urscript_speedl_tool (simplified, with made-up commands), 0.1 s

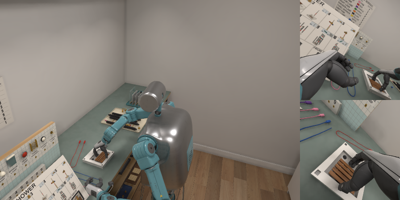R -286 1092 1216, 16 99 -6, -92 17 35, 69, tips 16 5 124, 21 89 125, 4 89 125. L -260 1014 926, -4 26 96, 100 0 4, 31, tips 15 -23 125, 21 -70 125, 4 -70 125. Base. Camera 1125, 3 46 89, 100 -6 0

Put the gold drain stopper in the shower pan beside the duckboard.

right: speedl(in_tool([0.000, -0.005, -0.027, 0.00, 0.00, 0.00]), a=5)
right: rq_move(64)
right: set_thumb([0.000, 0.000, 0.000])
right: set_index([0.000, 0.014, 0.000])
right: set_middle([0.000, 0.000, 0.000])
left: speedl(in_tool([0.000, 0.000, 0.000, 0.00, 0.00, 0.00]), a=5)
left: rq_move(172)
left: set_thumb([0.000, 0.000, 0.000])
left: set_index([0.000, 0.000, 0.000])
left: set_middle([0.000, 0.000, 0.000])
set_base([0.000, 0.000, 0.00])
